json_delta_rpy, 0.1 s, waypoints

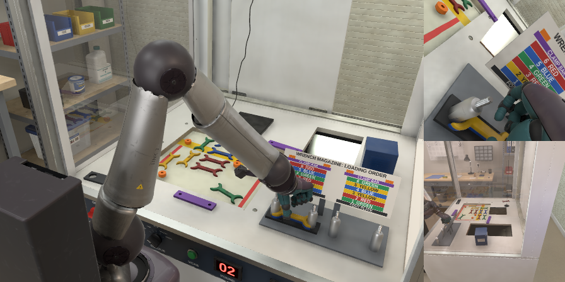R 453 -259 44, 4 -20 -98, 100 -4 5, 12, tips 17 27 107, 18 66 108, 7 44 71, -10 41 61, -22 40 55. Base. Camera -337 -417 693, 78 40 -49, 46 -89 1

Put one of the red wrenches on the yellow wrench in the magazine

{"arm": {"position": {"x": -4.3, "y": 14.0, "z": 45.4}, "thumb": {"thumb_x": 0.0, "thumb_y": -0.3, "thumb_z": 0.0}, "index": {"index_x": 0.3, "index_y": 0.7, "index_z": 0.0}, "middle": {"middle_x": 0.0, "middle_y": 0.4, "middle_z": 3.1}, "ring": {"ring_x": 0.0, "ring_y": -1.0, "ring_z": 5.0}, "little": {"little_x": 1.2, "little_y": -1.8, "little_z": 2.7}}, "base": {"forward": 0.2, "left": -0.4, "turn_left": 0.0}}
